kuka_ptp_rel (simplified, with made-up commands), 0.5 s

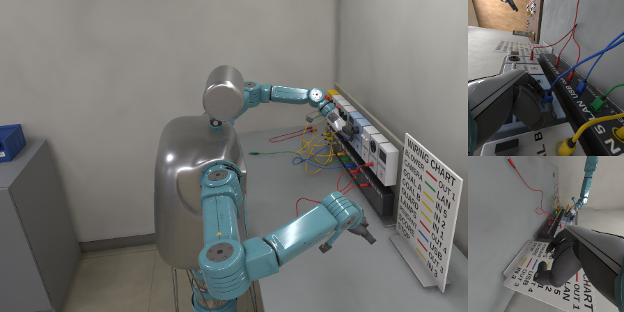R joints 107 98 -90 124 118 -48 -87, 440 -341 229, 67 1 -74, -1 100 0, 15, tips 17 26 106, 17 68 108, 6 43 74. L joints 108 63 -106 80 137 -43 -107, 623 334 181, 64 -3 -77, -1 100 -4, 5, tips 19 -32 107, 18 -60 108, 7 -45 63. Torso joints 271. Base. Camera 70 -1213 921, 4 90 -44, 99 -9 -9

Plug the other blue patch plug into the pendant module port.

R: PTP_REL {A1 0.05, A2 0.22, A3 0.04, A4 0.17, A5 0.06, A6 -0.04, A7 -0.05}
R: GRIP(14.8)
L: PTP_REL {A1 0.47, A2 0.93, A3 -0.27, A4 1.79, A5 -0.69, A6 0.41, A7 1.20}
L: GRIP(0.0)
L: SET_thumb({thumb_x -0.4, thumb_y 17.0, thumb_z 8.3})
L: SET_index({index_x -3.3, index_y -15.2, index_z 9.5})
